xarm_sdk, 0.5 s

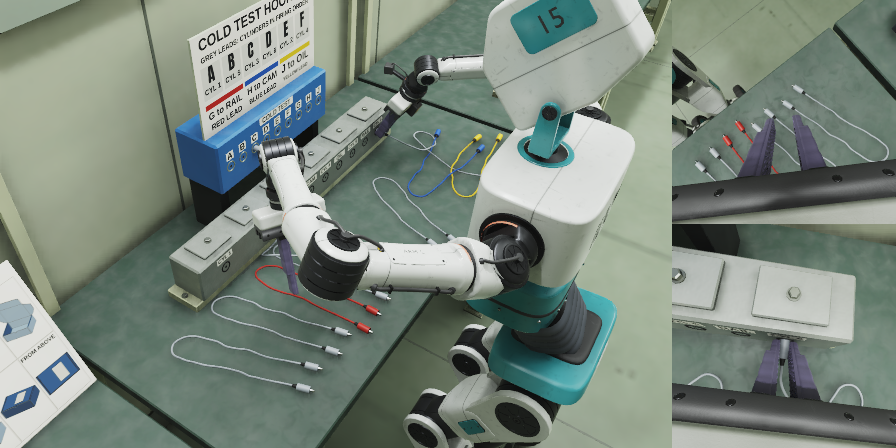R 597 -348 78, 45 0 -89, 0 -100 0, 14. L 369 347 201, -32 19 -93, 50 86 0, 27. Base. Camera -123 986 1103, 40 -61 -68, -83 -56 1
right.set_servo_cartesian([596.5, -348.0, 77.7, 179.9, -26.6, 0.0])
right.set_gripper_position(91)
left.set_servo_cartesian([369.3, 347.1, 201.0, 179.8, -21.8, 149.8])
left.set_gripper_position(182)
base.move(0.0, 0.0, 0.0)

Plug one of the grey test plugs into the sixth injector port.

right.set_servo_cartesian([593.8, -348.1, 78.5, 180.0, -27.5, 0.1])
right.set_gripper_position(0)
left.set_servo_cartesian([370.6, 347.0, 200.3, 179.8, -21.9, 149.8])
base.move(0.3, 0.0, 0.0)
